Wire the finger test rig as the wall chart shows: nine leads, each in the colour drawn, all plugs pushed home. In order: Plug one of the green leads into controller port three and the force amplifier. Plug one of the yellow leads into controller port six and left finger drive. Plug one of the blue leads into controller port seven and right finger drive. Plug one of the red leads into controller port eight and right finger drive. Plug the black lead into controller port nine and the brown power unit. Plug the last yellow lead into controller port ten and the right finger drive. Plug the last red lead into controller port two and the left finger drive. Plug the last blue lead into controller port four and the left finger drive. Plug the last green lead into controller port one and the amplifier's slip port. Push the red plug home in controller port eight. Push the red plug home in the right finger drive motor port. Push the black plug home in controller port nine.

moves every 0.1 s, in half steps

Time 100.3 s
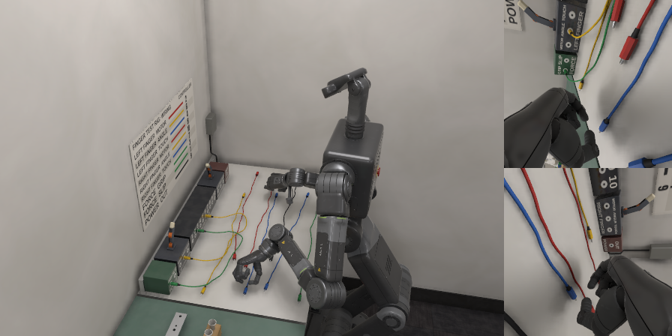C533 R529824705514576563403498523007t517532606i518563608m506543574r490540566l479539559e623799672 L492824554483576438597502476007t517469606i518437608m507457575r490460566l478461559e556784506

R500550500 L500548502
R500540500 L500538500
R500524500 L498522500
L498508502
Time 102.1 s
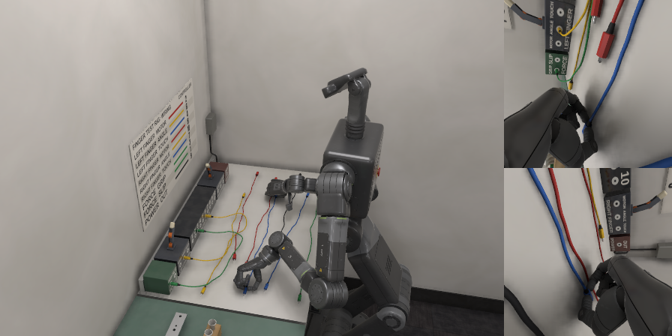C533 R529831705514576563403498524000t518535606i519558608m506543571r490540563l479539557e623799671 L492831554483577438597502476001t518465605i519442607m507456571r490460563l479460556e557785507

Rt503520487i504480487m500500497r500500497l500500498 Lt503480488i504519488m500500497l500500498
Rm500500497r500500497l500500498 Lm500500497r500500497l500500498
R500502502m500500497r500500497l500500498 L500502500
R500498502 L500496500m500500497r500499497l500499498
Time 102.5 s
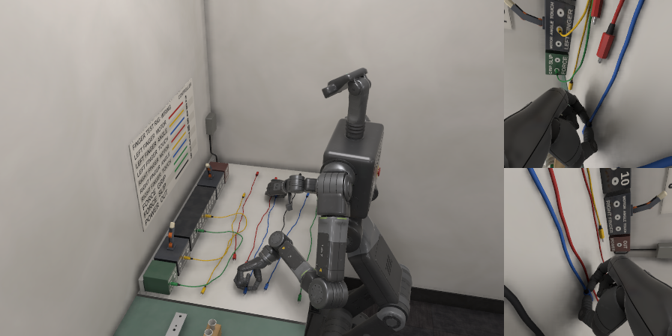C533 R529831705514576563403498524000t517535606i518558608m506543567r490540560l479540554e623799671 L492831554483577438597502476000t517465606i518442608m507456567r490460560l479460554e557785507

R500484502t503521487m500500497r500501498l500501498 L500484500
R500466502500498498500 L498468502t503482488i504518488m500500497r500499498l500499498
R492450503500492498500t502518489i504483489m500501497r500501498l500501498 L496454515498506500500t502486491i503514491m500499497r500499498l500499498e481494496
R483444506499484496500t501513492i503487492r500501498l500501498 L490446536498514498500t501490494i502510494r500499498
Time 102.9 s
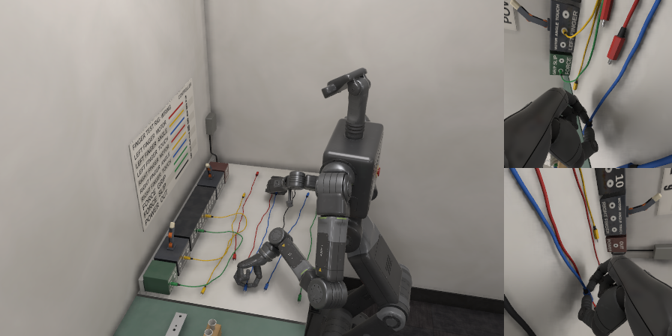C533 R529826705513576563402499522000t518535607i518557608m506544564r490541557l479541552e623799672 L492826555482576438597502475001t518465606i519442608m507456563r490459557l478459551e556785507

R471450512501476494500t501510494i502489494m500501498 L485450558498524496500t500491495i502509495l500499499
R464464515499468492500m500501499r499501499l500501499 L482462577498532496500m500499500r499499499
R460480517496464488500r499502499 L479476589496536497500
R458492517496462486500 L477488592496538497500
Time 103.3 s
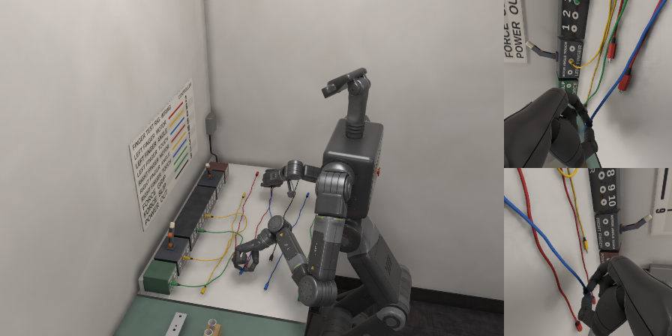C533 R522818707504576565400504502001t518535607i518557608m506545562r490542556l478542550e619797683 L488818568472576441590499456001t518465606i520442608m507455562r490458556l478458550e549787512

R458498517494462485500t501513493i503488493r500501500 L477496592496538497500
R458498516492462483500t501515491i503486491m500500501l500500501 L477500592498538496500t501490494i501510494r500499500
R458498516492462483500t502517490i502484489 L477500592498538496500t501488493i501512493
R458498516492462485500t503517490i498483488 L477500590498540496500t502486492i502514492
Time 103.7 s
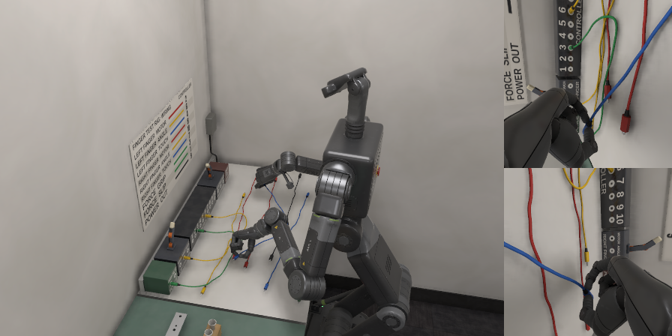C533 R514818710498578562403514479000t516536606i522557609m506545562r490543556l478542551e611793696 L484818585461575446578496437001t518465606i519442608m507455562r490457556l478458550e541791522

R458500516493462489500t505519488i502480485 L477500590498540496500t502484490i503515490e454502538
R458500516491462491500t505521486i504479484 L477500588498538496500t502482488i504517488e453498540
R458498516491462493500 L477500590498538496500t502480487i504519487e453498542
R460496515494462497500t505521486 L477500588498538496500
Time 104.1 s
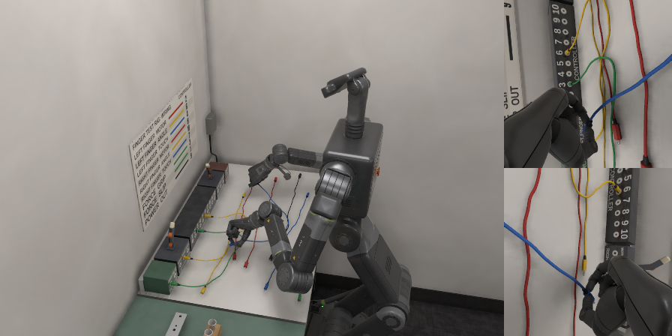C533 R504818713487582556415520451001t516536607i519557609m506545563r490543556l478542551e605787707 L478818605448574458555492417001t518465606i519442608m507455562r490457556l478458550e532791530

R460498515496462501500 L479500589498538496500t503479486i505520486
R462500515497462504500 L477498588498538496500i504520486
R462498515497462506500 L479498587498538496500
R462500515499462508500 L477498586498540496500
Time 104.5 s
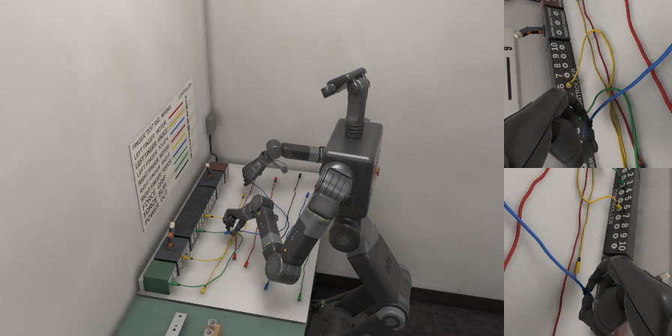C533 R496818716472583548431518430001t517536607i519557609m506545563r490543556l478542551e600782714 L473818624440575470532488406001t518465607i519443608m507455562r490457556l478458550e524789540

R460498515501462510500 L477498588497540494500
R462500515504462512500 L475498586497538494500
R462498515503462510500 L477498588498538496500
R462498515503462508500 L477500586498538496500
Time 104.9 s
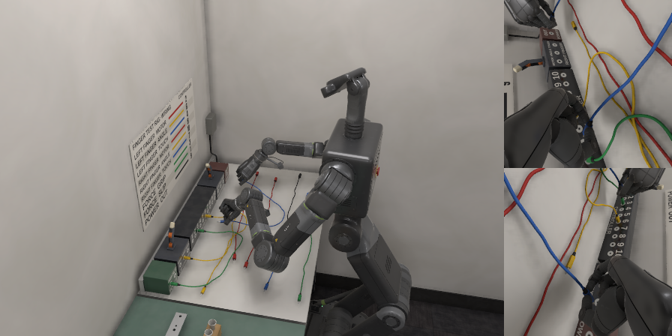C533 R487818719455580540450515414001t517535607i519557609m506545563r490543556l478542551e595778718 L468818642437576484505484401001t518465607i519443608m507455562r490457556l478458550e515785551

R460500515505464505500 L474502584499538496500
R455504514504464503500t504520487i504481486 L472504580499536496500
R457510512502470502500t504515491i503485490m500500499r500501499l500500499 L470510566499530496500
R461512511502478502500t503511494i502489493 L472514546500520498500
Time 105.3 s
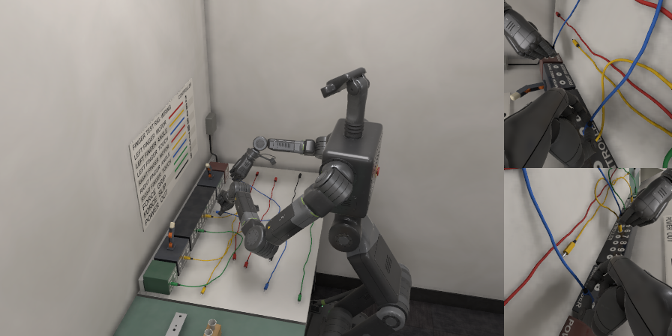C533 R478820722445578530472516405001t518535607i518557609m506545563r490543556l478542551e584775718 L463819659436577499481483403001t518465607i519443608m507455562r490457556l478458550e507778563

R472514506502488500500t502510494 L479516523500510498500
R484508502i502490494l501500500 L489510507
R496504499500498500500 L496504501t501482489i503516489
Lt500486492i502512492m500500499r500499499
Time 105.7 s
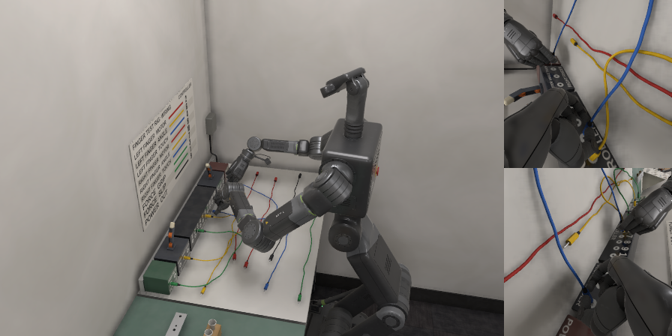C533 R474822723443578527477516404001t519535607i518557608m506545562r490544555l478542550e578774717 L460822663437578501477482404001t518465607i519443608m507455562r490457556l478458550e506777566

R502498498 Lt500489494i502510494
hold
hold
Lt503491496m500500501r500501500
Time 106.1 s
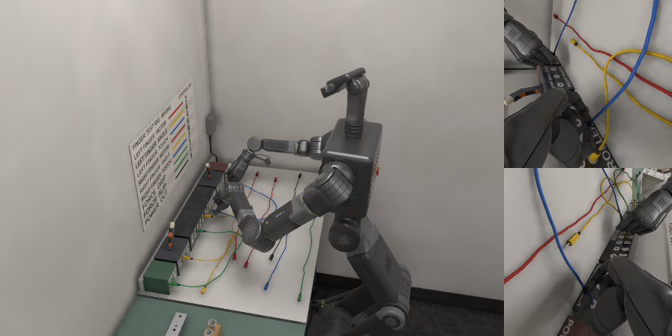C533 R474822723443578526477516404001t520535607i518557608m506545562r490544555l478542550e578774717 L460822663437578501477483404000t516464606i521443608m507455562r490456555l478458550e506777566

hold
R501496496 L501498496
R503494494 L503496494
L503496494
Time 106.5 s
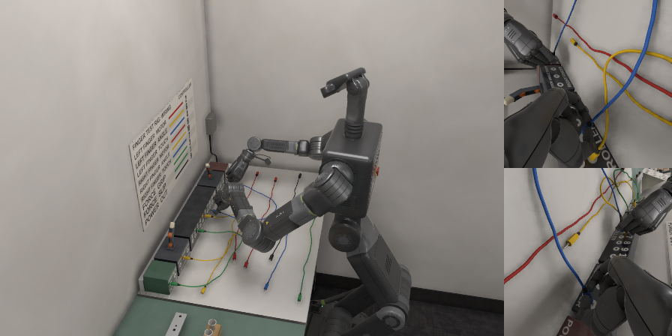C533 R474822723443578526477516404001t520535607i518557608m506545562r490544555l478542550e579774717 L460822663437578501477483404000t516464606i520443608m507455563r490457555l478458550e506777566

hold
hold
hold
R498498498499496496500 L498500498500494498500
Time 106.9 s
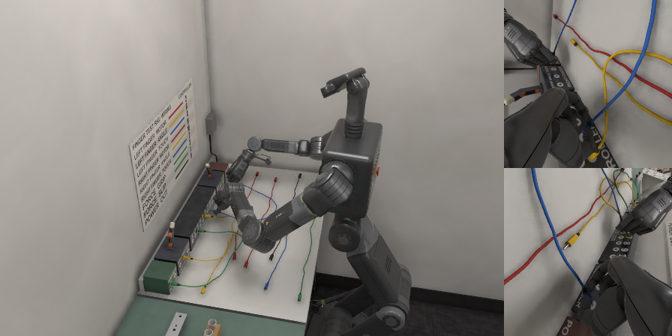C533 R474822723443578526477516404001t520535607i518557608m506545562r490544555l478542550e579775717 L460822662437578501477483404000t516464606i520443608m507455563r490457555l478458550e506777566

R494500499499490490500t500511494m500500501r500499501 L496502501499486494500
R492500497496486486500 L494502501499482494500
R492502497496486484500 L494502501499486494500
R494500497 L494500501500492498500t504491495
